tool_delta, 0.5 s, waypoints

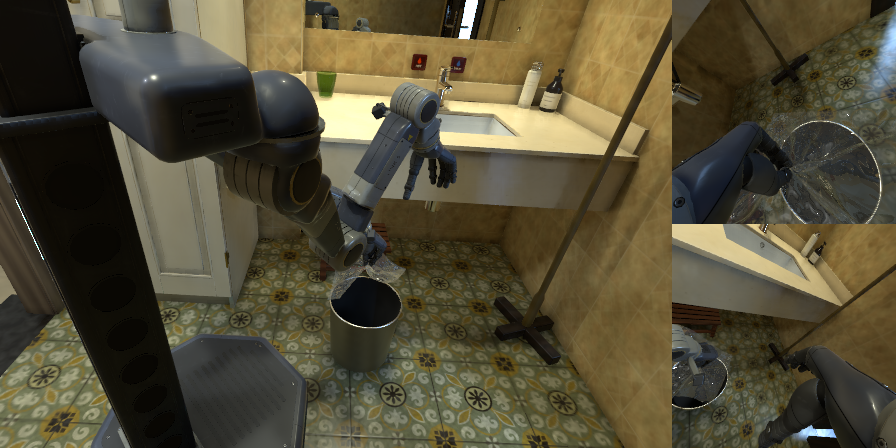R 223 373 762, 0 100 0, 72 0 70, 96, tips 15 -12 123, 21 106 124, 4 106 125, -13 107 122, -28 104 102. L 156 759 956, -16 98 -7, -92 -18 -35, 0, tips 10 -39 124, 17 -51 126, 4 -53 125, -13 -47 121, -28 -49 109. Camera 1174, 3 54 84, 100 -6 0

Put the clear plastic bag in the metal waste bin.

R500500620500500500500 L499479618t507480492i502514495m500505497r500500500l500499500
